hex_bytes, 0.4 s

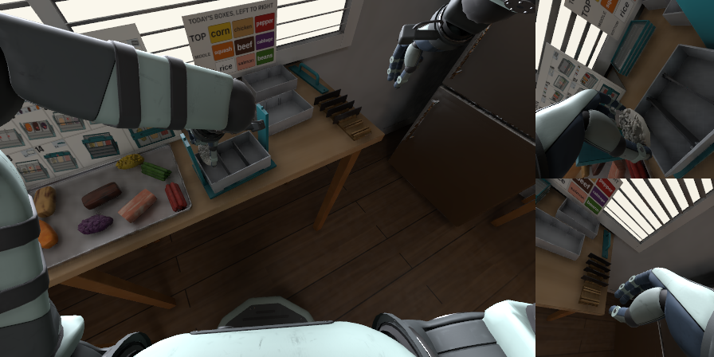R 269 266 434, 0 100 0, 4 0 100, 13, tips 13 27 104, 20 52 105, 5 52 106, -8 34 56. L -146 404 358, -15 98 -10, 53 0 -85, 46, tips 12 1 105, 12 -76 105, 5 -38 53, -8 -36 47. Base. Head -4 55. Camera 502, 0 82 57, 100 0 0

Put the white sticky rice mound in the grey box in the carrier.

800800800800800800D7380080080080080080080080080080080080083A7FE9338008008009F3800800800800800800800800800800800800800800800800800
